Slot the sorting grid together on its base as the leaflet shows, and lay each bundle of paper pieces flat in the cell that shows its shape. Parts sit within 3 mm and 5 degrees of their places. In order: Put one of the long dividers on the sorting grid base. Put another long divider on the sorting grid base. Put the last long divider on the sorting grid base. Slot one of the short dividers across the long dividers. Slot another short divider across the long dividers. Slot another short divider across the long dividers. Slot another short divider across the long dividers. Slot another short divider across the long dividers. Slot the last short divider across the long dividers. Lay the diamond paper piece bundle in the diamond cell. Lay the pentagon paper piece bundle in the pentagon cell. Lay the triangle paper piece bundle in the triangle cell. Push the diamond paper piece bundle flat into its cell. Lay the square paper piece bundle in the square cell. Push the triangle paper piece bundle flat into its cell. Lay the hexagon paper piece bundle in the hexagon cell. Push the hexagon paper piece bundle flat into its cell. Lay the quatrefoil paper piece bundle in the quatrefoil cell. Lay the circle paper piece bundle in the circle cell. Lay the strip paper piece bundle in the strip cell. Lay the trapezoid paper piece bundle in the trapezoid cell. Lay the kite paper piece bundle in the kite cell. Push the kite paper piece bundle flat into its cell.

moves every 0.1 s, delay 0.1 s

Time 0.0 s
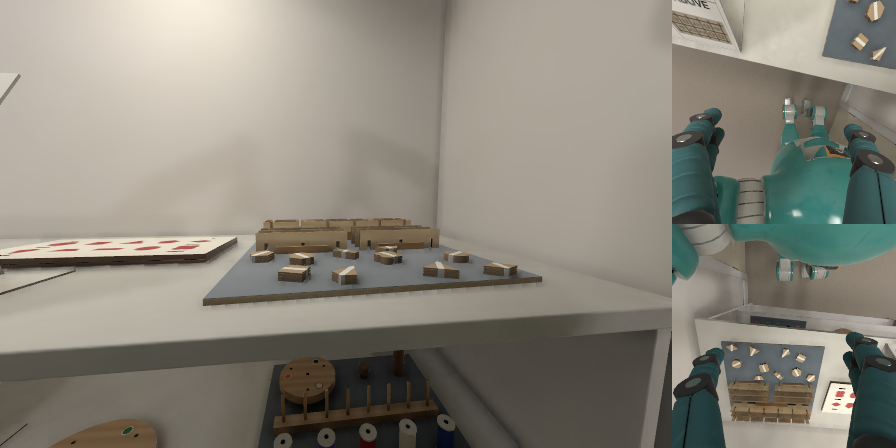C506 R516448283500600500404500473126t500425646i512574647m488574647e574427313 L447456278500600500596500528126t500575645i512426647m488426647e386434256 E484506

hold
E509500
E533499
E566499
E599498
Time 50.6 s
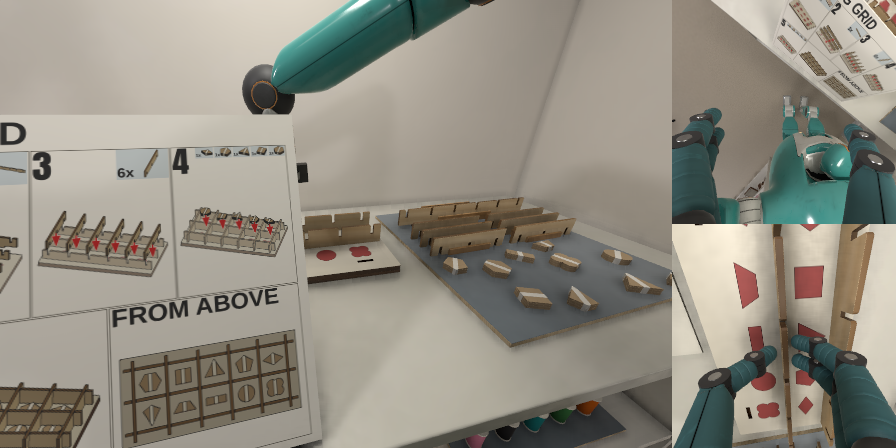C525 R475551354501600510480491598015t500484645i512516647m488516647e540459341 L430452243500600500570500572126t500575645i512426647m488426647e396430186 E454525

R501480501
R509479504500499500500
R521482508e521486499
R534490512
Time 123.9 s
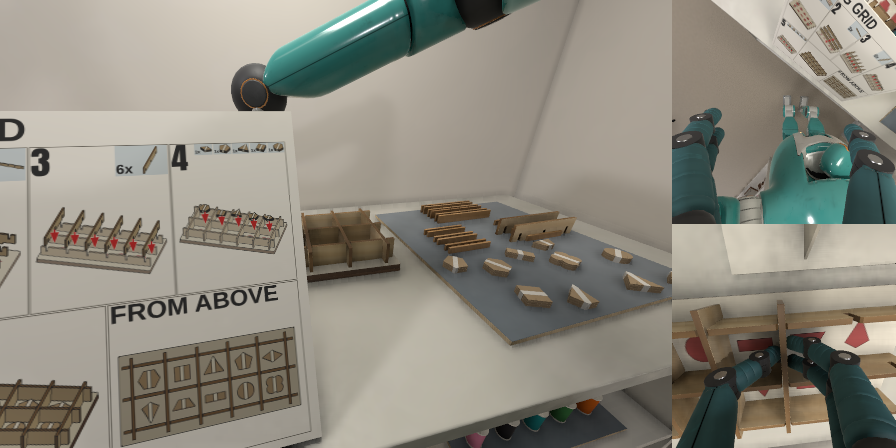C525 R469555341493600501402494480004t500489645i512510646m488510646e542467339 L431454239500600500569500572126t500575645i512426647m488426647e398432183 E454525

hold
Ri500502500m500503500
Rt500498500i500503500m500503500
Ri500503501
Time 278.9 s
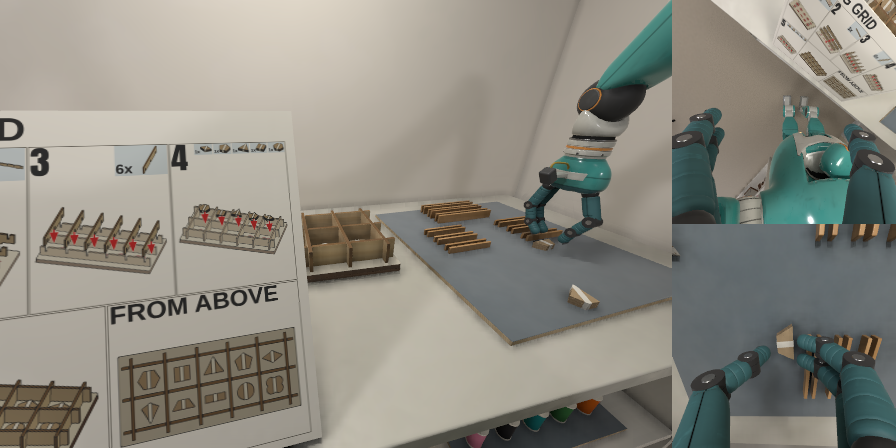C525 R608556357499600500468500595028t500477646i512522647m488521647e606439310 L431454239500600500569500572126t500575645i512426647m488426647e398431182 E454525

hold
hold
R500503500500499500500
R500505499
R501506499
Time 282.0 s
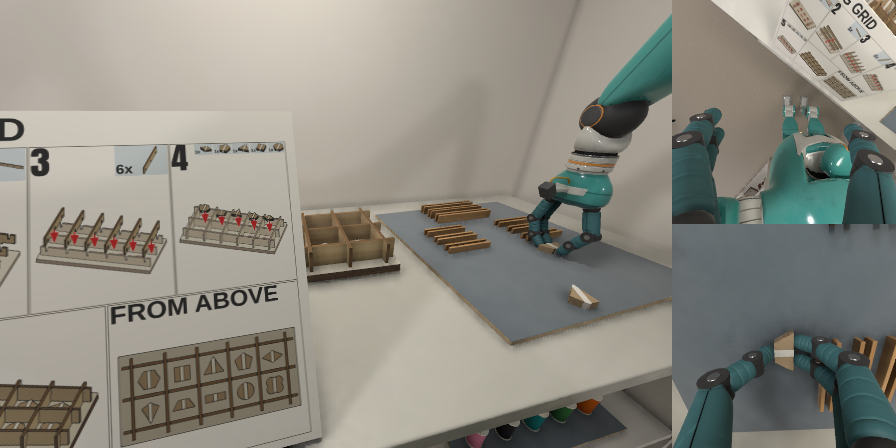C525 R609561354500600500474500597017t500482646i512517647m488517647e605441312 L431454239500600500569500572126t500575645i512426647m488426647e398431182 E454525

Rt500502499i500498499m500498499
Rt500505497i500496498m500496498
R500500500t500508496i500495497m500494497
R500494501
R500487501i500495498
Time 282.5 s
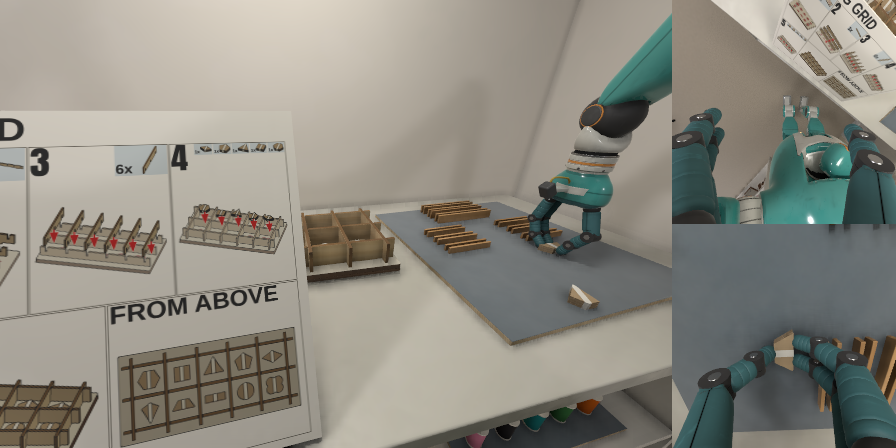C525 R609561354500600500474500597016t500483645i512516647m488516647e605441312 L431454239500600500569500572126t500575645i512426647m488426647e398431182 E454525

R500481500t500507498
R499478500
R498476500
R495475499500497500500
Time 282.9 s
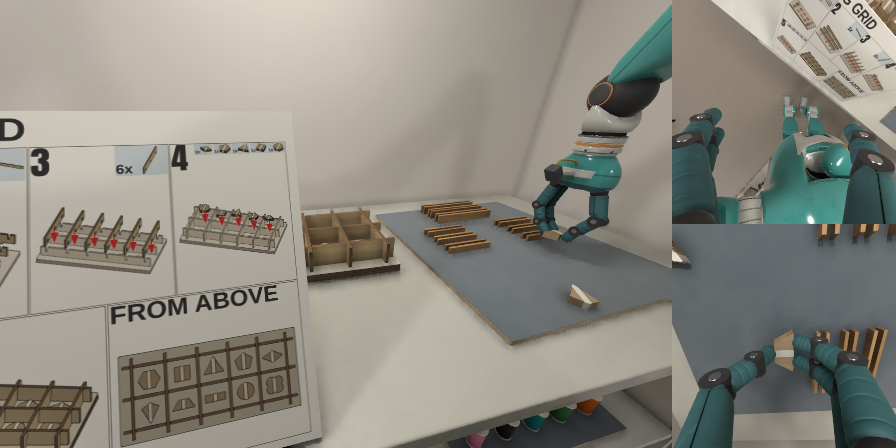C525 R609552354500600500474500597016t500483646i512516646m488516647e606436308 L431454239500600500569500572126t500575645i512426647m488426647e398431182 E454525

R489478499500492500500
R483484500499488500500
R478492500500485500500
R474497499500483500500
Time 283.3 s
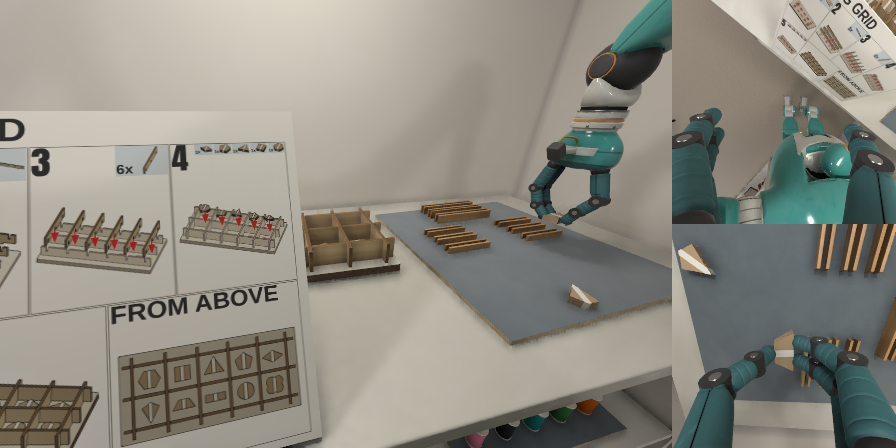C525 R603544354500600500462500592016t500483646i512516646m488516647e605430304 L431454239500600500569500572126t500575645i512426647m488426647e398431182 E454525

R472500499500481500500
R472501500500481500500
R473501501500481500500
R473500500500481500500
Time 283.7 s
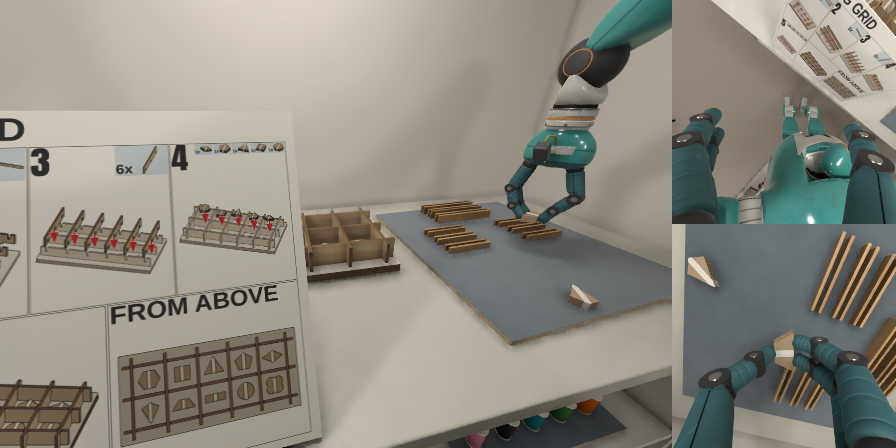C525 R591544353500600500438500578016t500483646i512516646m488516647e604430305 L431454239500600500569500572126t500575645i512426647m488426647e398431182 E454525

R473500499500481500500
R474500498500482500500
R473500498499482500500
R472500499499481500500
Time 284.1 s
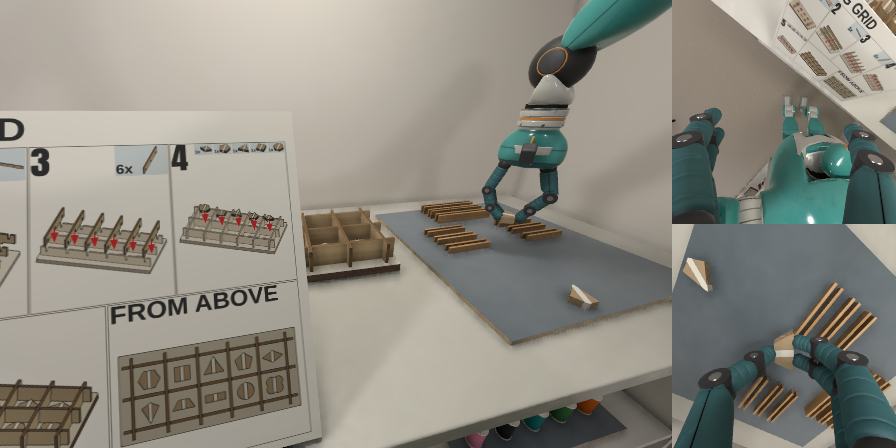C525 R580544353500600500418500558016t500483646i512516646m488516647e604431306 L431454239500600500569500572126t500575645i512426647m488426647e398431182 E454525

R471500500500481501500
R472499500500481501500
R472499499500481500500
R472500498500481500500
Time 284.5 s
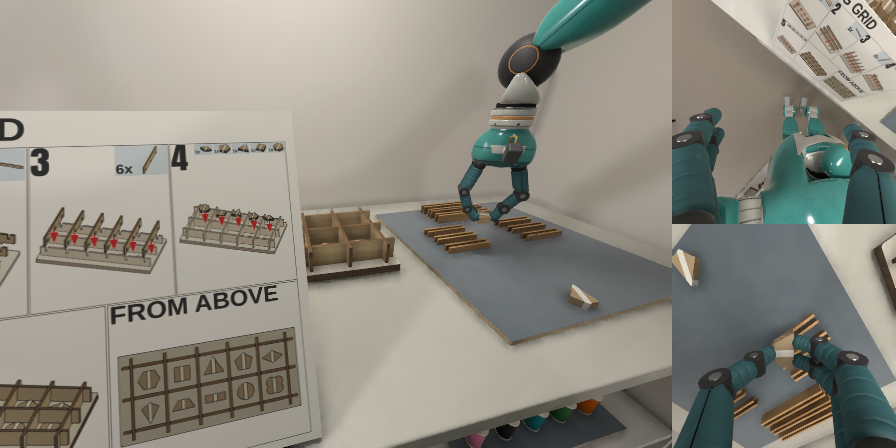C525 R567544353500600500405500532016t500483646i512516646m488516647e604435310 L431454239500600500569500572126t500575645i512426647m488426647e398431182 E454525

R473500498500482500500
R474500499500482500500
R473500499500481500500
R472500499500481500500
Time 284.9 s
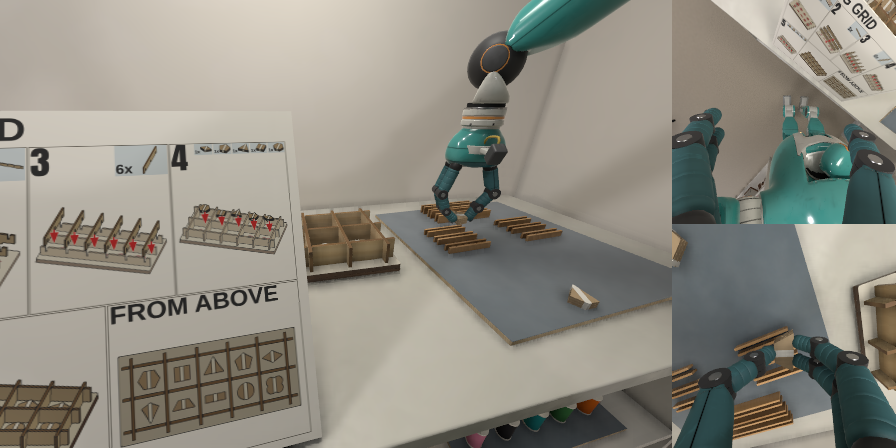C525 R555544352500600500400500504016t500483646i512516646m488516647e603440314 L431454239500600500569500572126t500575645i512426647m488426647e398431182 E454525

R471499499500481500500
R472499500500481500500
R472500500500482500500
R471500499500482501500
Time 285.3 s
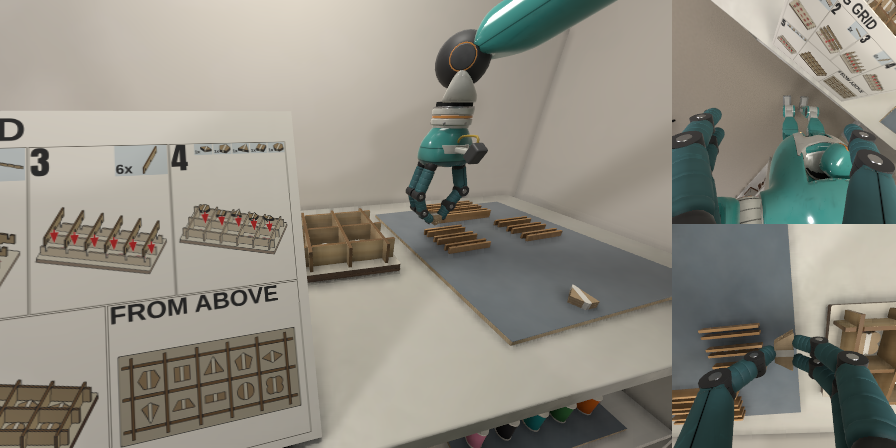C525 R543543352501600500403501475016t500483646i512516646m488516647e600447319 L431454239500600500569500572126t500575645i512426647m488426647e398431182 E454525

R472500498500481501500
R473501498500481500500
R472500499500481500500e485518514
R471499499500481500500
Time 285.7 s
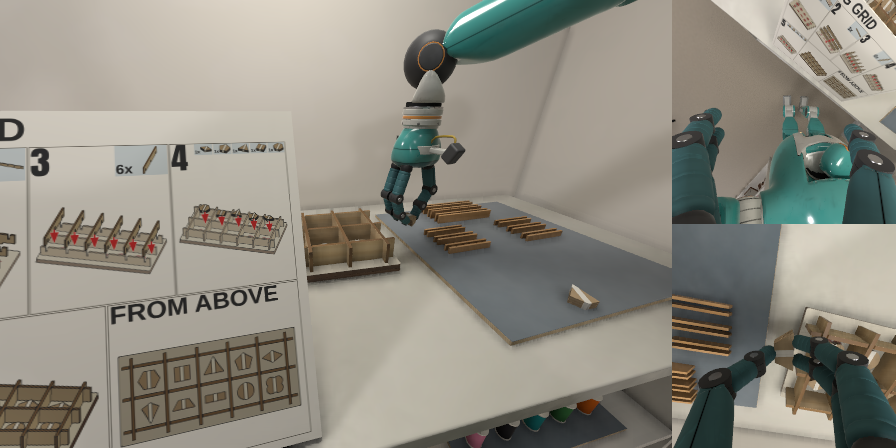C525 R531543351500600500414500449016t500483646i512516646m488516647e596456325 L431454239500600500569500572126t500575645i512426647m488426647e398431182 E454525

R471499499501481500500
R472500498500481500500
R472500498500482500500
R471500498500482500500
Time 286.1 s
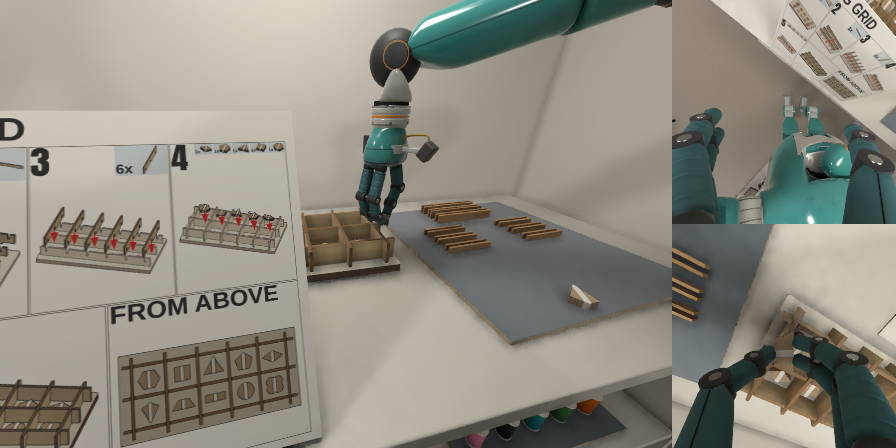C525 R518543350500600500432500427016t500483646i512516646m488516647e589464330 L431454239500600500569500572126t500575645i512426647m488426647e398431182 E454525

R470501497500481500500
R468502496500481500500
R467501496501482500500
R465500495501481500500
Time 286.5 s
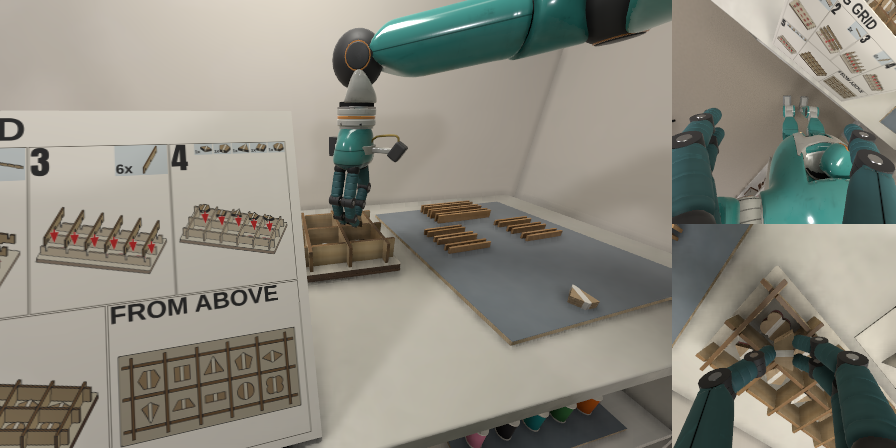C525 R505544349500600500455500411016t500483646i512516646m488516647e579471335 L431454239500600500569500572126t500575645i512426647m488426647e398431182 E454525

R463500494500481500500
R461501493500481500500
R460501492500482500500e462509505
R458501491500482500500e461507503
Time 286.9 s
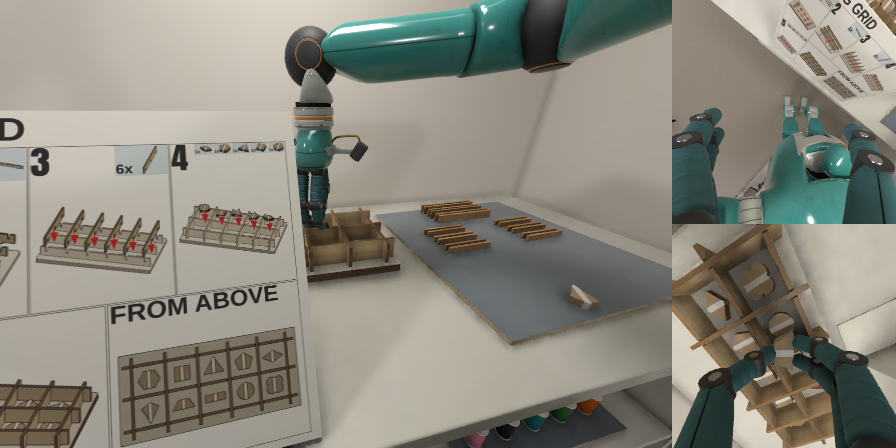C525 R488544346500600500482500402016t500483646i512516646m488516647e565478338 L431454239500600500569500572126t500575645i512426647m488426647e398431182 E454525

R458499491500482501500
R459499490500482501500
R463500491501483500500
R468502492501485500500
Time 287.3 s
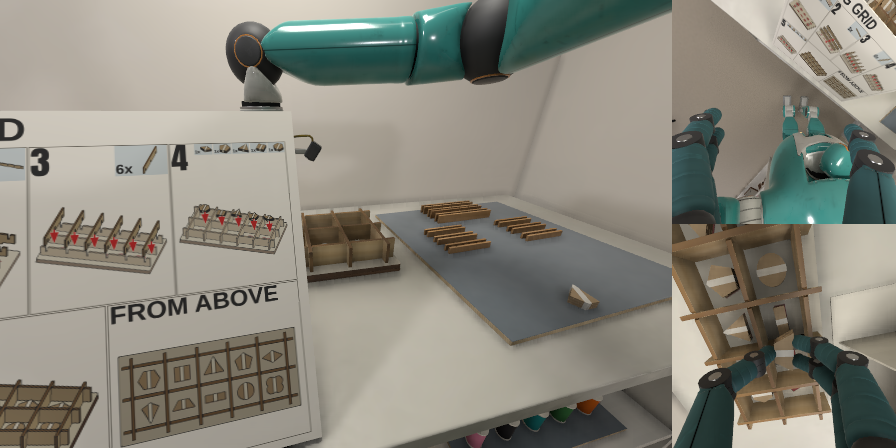C525 R470544342500600500509500400016t500483646i512516646m488516647e547481338 L431454239500600500569500572126t500575645i512426647m488426647e398431182 E454525

R476505494500489500500
R483508495500493500500
R491510498500496501500
R498510500
